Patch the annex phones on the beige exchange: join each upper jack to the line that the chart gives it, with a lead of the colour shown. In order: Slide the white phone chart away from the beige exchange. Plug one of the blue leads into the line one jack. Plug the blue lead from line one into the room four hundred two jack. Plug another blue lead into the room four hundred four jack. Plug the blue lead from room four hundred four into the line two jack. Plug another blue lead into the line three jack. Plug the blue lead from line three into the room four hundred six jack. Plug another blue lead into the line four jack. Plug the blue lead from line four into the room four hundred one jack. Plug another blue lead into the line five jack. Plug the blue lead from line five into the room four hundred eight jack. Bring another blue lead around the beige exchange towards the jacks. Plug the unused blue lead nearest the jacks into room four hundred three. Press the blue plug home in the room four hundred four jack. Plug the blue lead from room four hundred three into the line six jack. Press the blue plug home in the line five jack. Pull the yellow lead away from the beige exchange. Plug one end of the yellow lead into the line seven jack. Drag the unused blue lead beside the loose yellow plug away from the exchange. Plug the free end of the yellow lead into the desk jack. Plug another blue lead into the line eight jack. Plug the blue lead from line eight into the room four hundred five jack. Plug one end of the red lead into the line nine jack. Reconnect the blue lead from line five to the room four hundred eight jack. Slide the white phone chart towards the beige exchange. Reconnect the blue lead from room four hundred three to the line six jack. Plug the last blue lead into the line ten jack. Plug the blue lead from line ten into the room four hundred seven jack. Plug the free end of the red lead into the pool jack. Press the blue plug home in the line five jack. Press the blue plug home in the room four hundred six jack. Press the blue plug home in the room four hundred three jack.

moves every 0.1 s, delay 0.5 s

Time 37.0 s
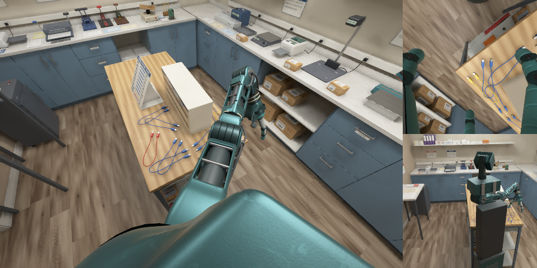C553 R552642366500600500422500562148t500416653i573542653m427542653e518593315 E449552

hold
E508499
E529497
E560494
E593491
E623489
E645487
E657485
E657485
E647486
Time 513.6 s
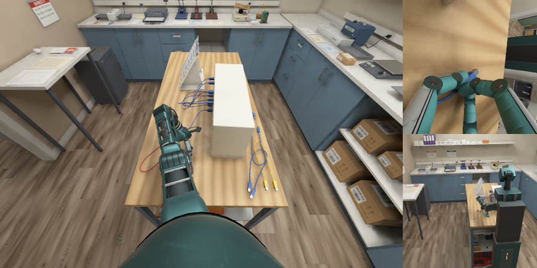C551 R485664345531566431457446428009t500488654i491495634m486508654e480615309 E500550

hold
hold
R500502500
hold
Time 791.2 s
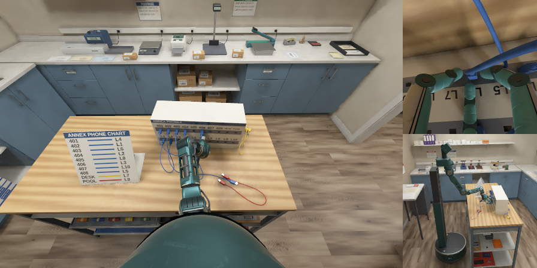C551 R502685383508564576425453547027t500478654i524514652m487508652e495642282 E500550

R500500497
R499500493
R499501491
R498502492
R499502494
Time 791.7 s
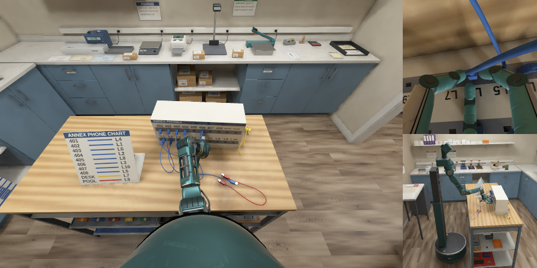C551 R502685383507564576425453547022t500484653i522513653m486508652e495642282 E500550

hold
hold
hold
Rt500508499i489494499
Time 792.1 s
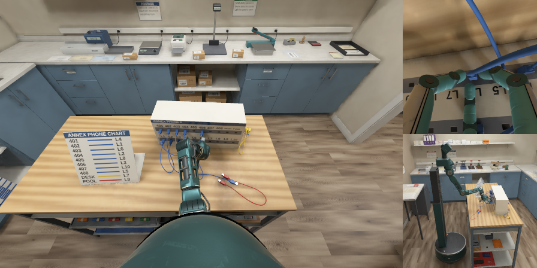C551 R502686380507565576425453547021t500484653i522513652m486508652e496643280 E500550

Ri488493498
Ri487493497
Rt500502500i487492495
Ri487492494
Rt500502500i486492493
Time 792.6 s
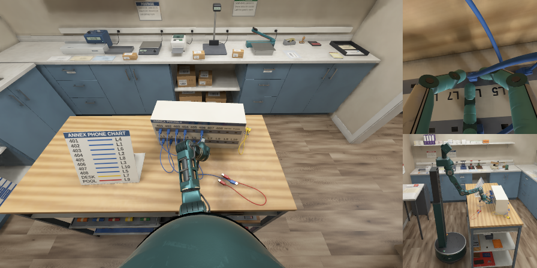C551 R501686379508565576425453547021t500484653i521512652m486508652e496644279 E500550

Rt500504500
Rt500506499
Rt500507497
Rt500508495
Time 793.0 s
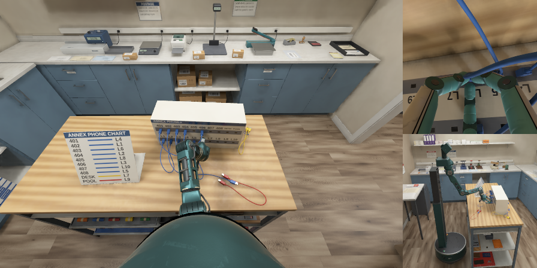C551 R501686379508565576425453547008t500490653i510506651m486508652e496644279 E500550

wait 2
R501501504
R502501507
R502501509t500500499
R503502512t500501499
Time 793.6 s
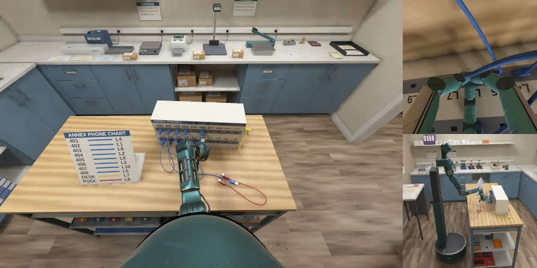C551 R501686379507565576425453547007t500491653i509505652m486508652e496644279 E500550

R503502514t500502499
R503502514t500505498
R503501515t500508497
R504501516t500510497
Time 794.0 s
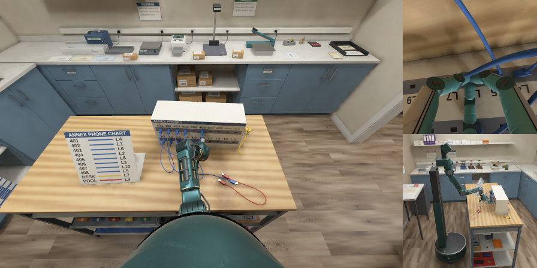C551 R501686380507565576425454547007t500491653i509505652m486508652e496644280 E500550

hold
hold
hold
R502501511
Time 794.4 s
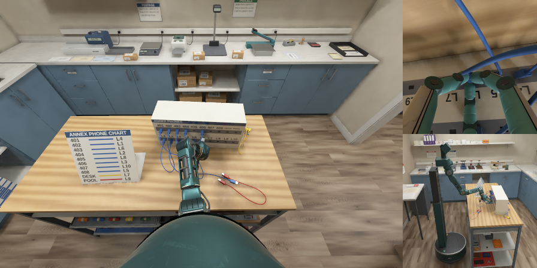C551 R501687382507565575425454547008t500489653i509505652m486508652e496643283 E500550

R502500508
R502500508
R502498508
R502497508
R502497509
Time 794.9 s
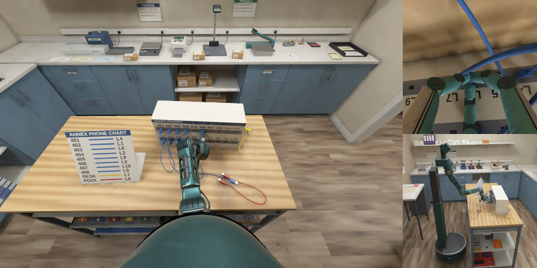C550 R502687382507566575425454547008t500491653i510506652m486508652e496643284 E500550

hold
R502499510
R502499511
R502499512
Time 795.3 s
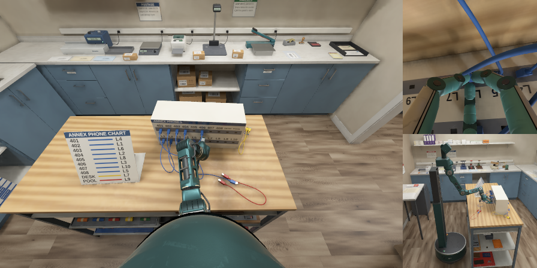C551 R502686381507565575425454547008t500491653i510506652m486508652e496643281 E500550

hold
Rt500499499
Rt500499498
Rt500499497
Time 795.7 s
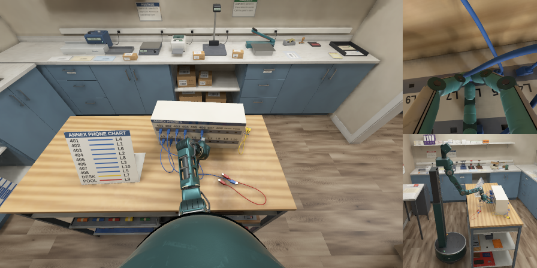C551 R502686381507565575425454547007t500492653i510506652m486508652e496643282 E500550

Rt500501497
Rt500503499
R503499508t500506500
R502499509
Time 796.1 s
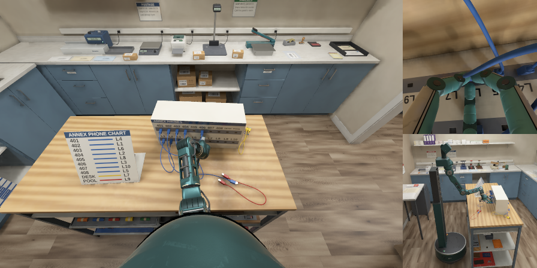C551 R502686382507565576425454547008t500491653i510506652m486508652e496643283 E500550

R502499510
R502500511t500502500
Rt500503499
hold
Rt500505498
R502500510t500506497
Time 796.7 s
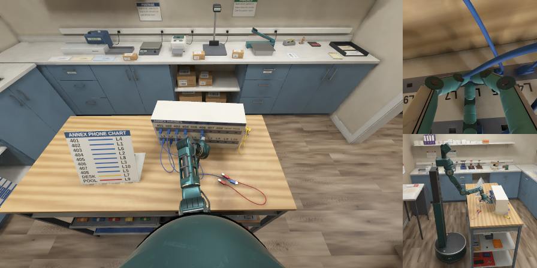C551 R502686383507565576425454547007t500491653i510506652m486508652e496642283 E500550

R502500508
R501500505
R501501502
R501501500
hold
Rt500501500
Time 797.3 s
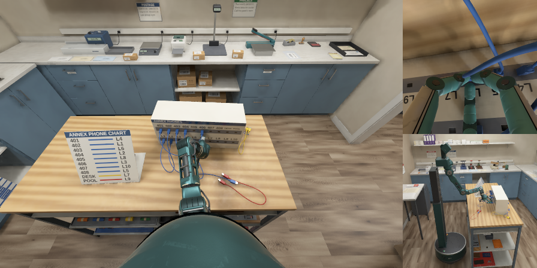C551 R502686383507565575425454547007t500491653i510506652m486508652e496642284 E500550

hold
Rt500502499
R501501501t500492499i504502499
R501501501500500500500t500489497i509505499
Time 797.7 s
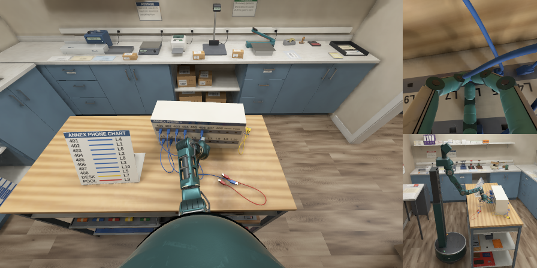C551 R501686381507565576425453547007t500491653i510506652m486508652e496643281 E500550

Rt500490497
Rt500495500i509505499
Rt500501502i508505501
Rt500504503i505503502
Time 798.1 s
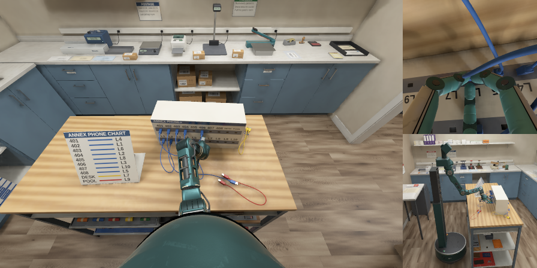C551 R501686381507565576425453547008t500490653i509505652m486508652e496643281 E500550

Rt500504501
hold
hold
hold
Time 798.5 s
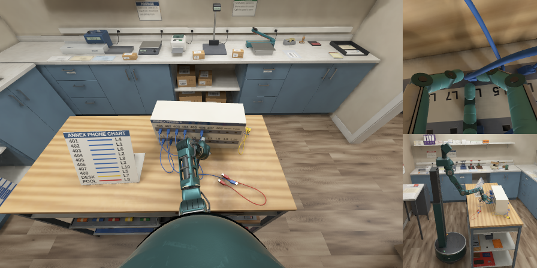C551 R502686381507565576425453547022t500480651i519511650m486508652e495643281 E500550

R500497497
R502493494
R504489490
R506486488
R509483483
R511483481
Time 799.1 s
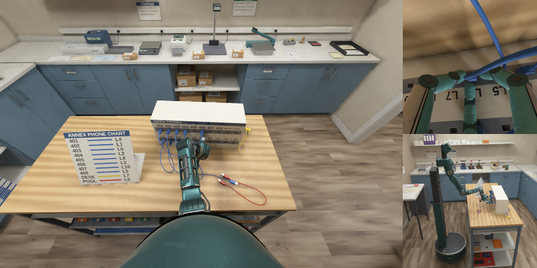C551 R502686381507565576425453547022t500484653i522513652m486508652e495643281 E500550

R508488487
R504495495
hold
hold
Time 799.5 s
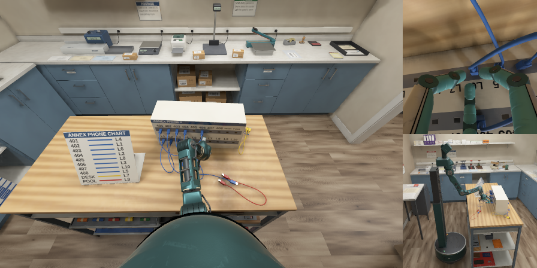C551 R503682378507565576425453547022t500484653i522513652m486508652e497645277 E500550

hold
hold
R502492494
R505484489
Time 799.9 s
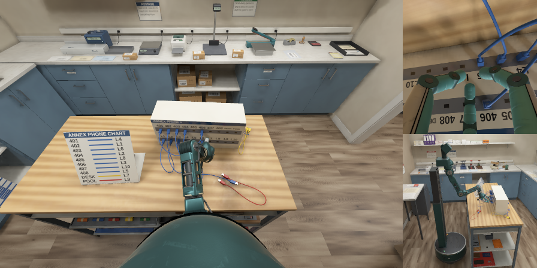C551 R506677373507565576425453547022t500484653i522513652m486508652e498647274 E500550

R505471485501499500500
R502462485501497501500
R497460487502491501500
R494462492503486502500
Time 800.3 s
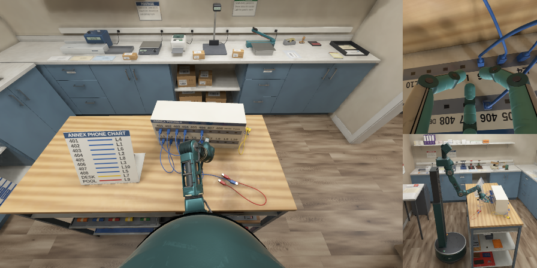C551 R506677372507565576425453547022t500484653i522513652m486508652e498647273 E500550

R491465496504484502500
R489466499505483503500
R486471501505483503500
R485474502504483503500
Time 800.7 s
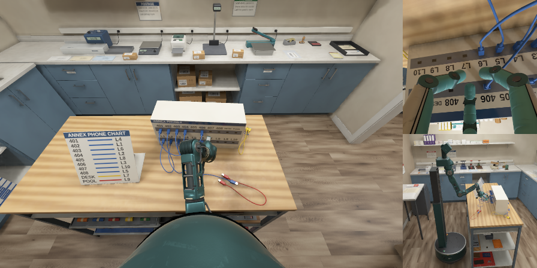C551 R508666367505564577424452545022t500484653i522513652m486508652e499647271 E500550

R484476503504483503500
R485479503505484503500
R488486502504487502500
R492492502502492501500
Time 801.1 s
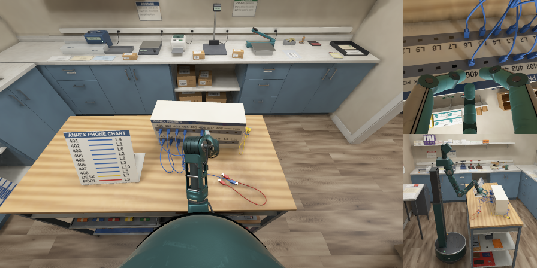C551 R504651365487560579418448525022t500484653i522513652m486508652e500647271 E500550

R496496501501496501500
hold
R500500500
hold
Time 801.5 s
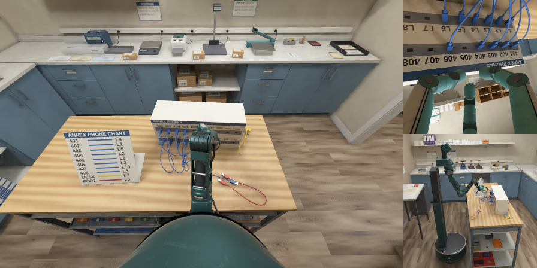C551 R497641365465554577417444502022t500484653i522513652m486508652e502646275 E500550

Rt500493500
hold
hold
hold
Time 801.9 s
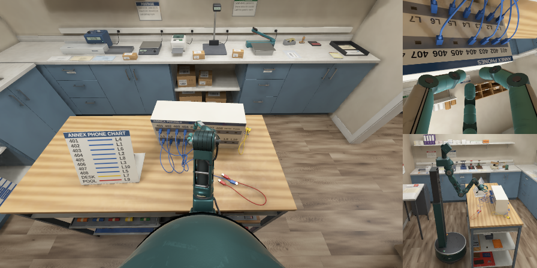C551 R494638366459552575418443495022t500484653i522513652m486508652e503646276 E500550

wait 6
R499503499499503499500
R497506497498506498500
R495510495496510497500
R493514494495514496500
R492519493494515496500
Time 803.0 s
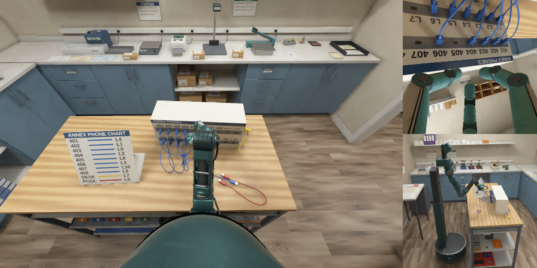C551 R494639366459552575418443495027t500477653i522513652m486508652e503646276 E500550

R492523493494515496500
R493528494495515495500
R494533495495515495500
R493537496495514496500
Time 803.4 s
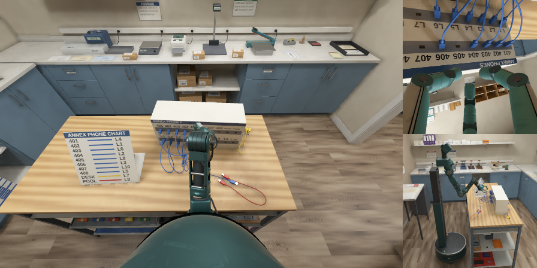C551 R494641365466555576417445503027t500477653i522513652m486508652e501646275 E500550

R492538497495512497500
R494531498497509498500
R497520500498505499500
R499509500
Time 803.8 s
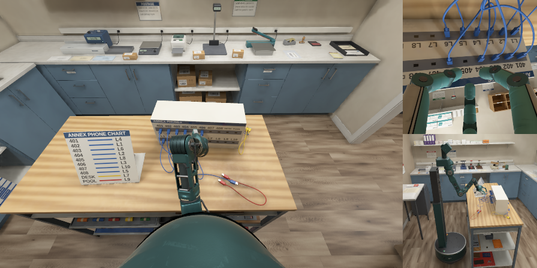C551 R491650362487562577417451525027t500477653i522513652m486508652e496647272 E500550

hold
hold
R500500500
R500501501
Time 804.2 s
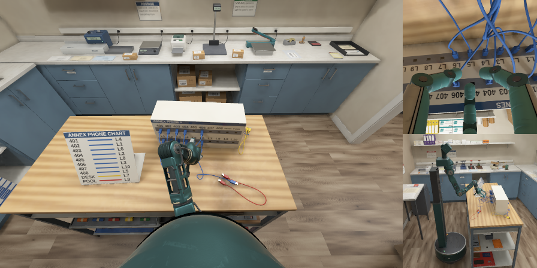C551 R489665361503567574420457542027t500477653i522513652m486508652e493648269 E500550

R500504504
R500507509
R500512514
R500516518
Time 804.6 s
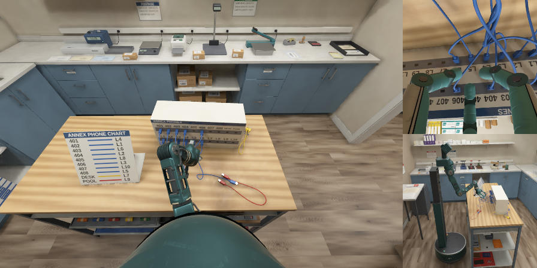C551 R489667361505568573421458544027t500477653i522513652m486508652e492648269 E500550

R500517520
R501517520
R501518519
R501518519
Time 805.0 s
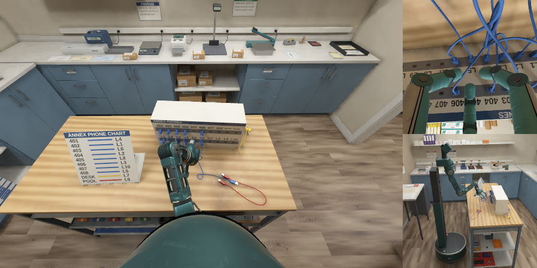C551 R489670363505568573421458544027t500477653i522513652m486508652e492647270 E500550

R501517520
R501516519
R500512514
R500508508
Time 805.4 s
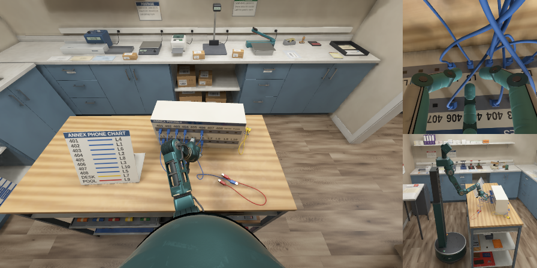C551 R489677371505568573421458544027t500477653i522513652m486508652e492645275 E500550

R501504503500501500500
R501501501
hold
hold
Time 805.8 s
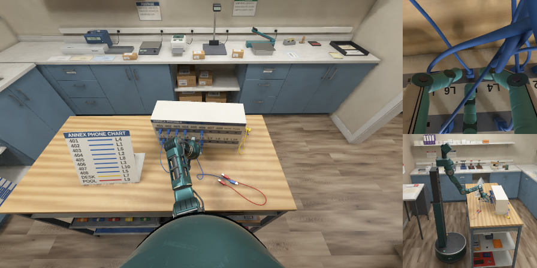C551 R489684379505568573421458544027t500477653i522513652m486508652e491642281 E500550

R501501500
R502501500
hold
hold
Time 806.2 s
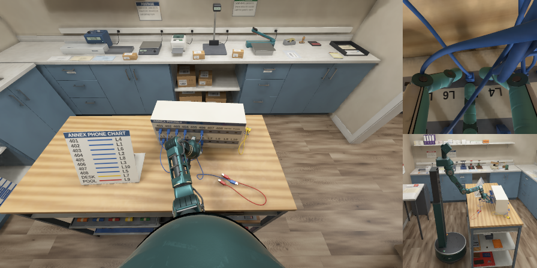C551 R489685381505568573421458545027t500477653i522513652m486508652e491641283 E500550

hold
R500501500t500514500i491495500
Ri488493498
Rt500512500i488493498
Ri487492495
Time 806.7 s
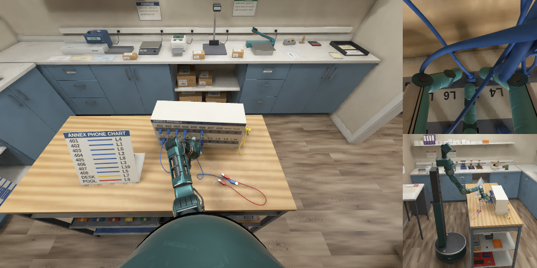C551 R490686381505568573421458545027t500477653i522513652m486508652e491641283 E500550

Rt500504499i489493496
Rt500505498i486492494
Rt500506496i486492492
Rt500508495i486492492
Rt500510494
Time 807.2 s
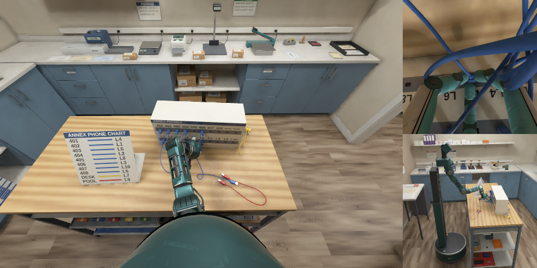C551 R490686381505568573421458545010t500490653i512507651m486508652e491641283 E500550

Rt500512493
Rt500513493
hold
hold
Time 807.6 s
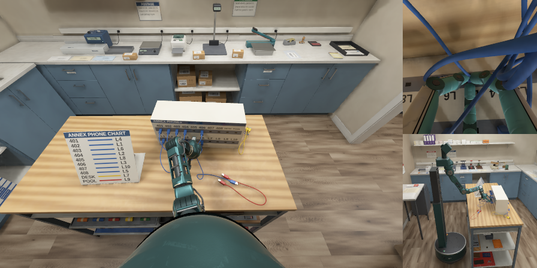C551 R490686381505568573421458545007t500489653i507504651m486508652e491641283 E500550

R501500503
R501499505
R502499507
R502500508
R502500509
R502499509
R502499510t500502500
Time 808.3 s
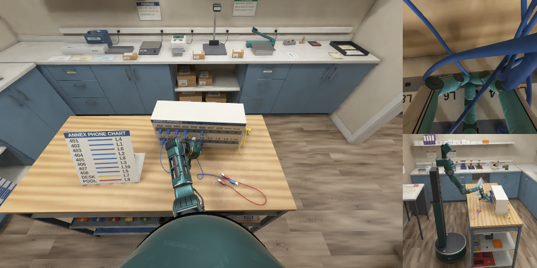C551 R490686381505568573421458544006t500490653i508504651m486508652e491641283 E500550

R502500511t500504500
Rt500505499
R502500510t500509497
Rt500511495
